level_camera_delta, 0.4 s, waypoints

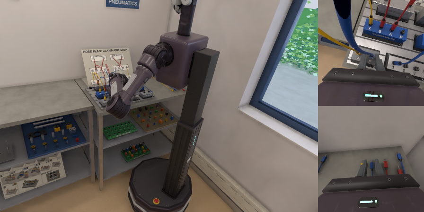R 26 722 1935, -48 57 67, 81 1 58, 22. L -241 697 1232, -41 82 40, 70 0 72, 22. Base. Camera 1612, 7 51 86, 99 -14 0

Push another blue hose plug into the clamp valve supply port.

R500500500 L521461490500500500500 B500500500
